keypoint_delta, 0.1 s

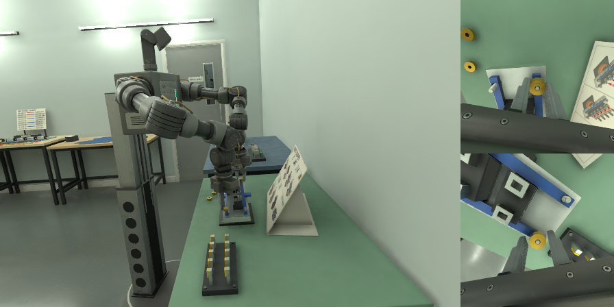R -42 437 951, 0 100 0, 71 0 -70, 34. L 27 437 1290, 0 100 0, 96 0 -29, 24. Base. Camera 552, -1 23 97, 100 6 0

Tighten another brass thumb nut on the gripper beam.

R500500500487500476514500524 L501500500472500499529500503 B500500500
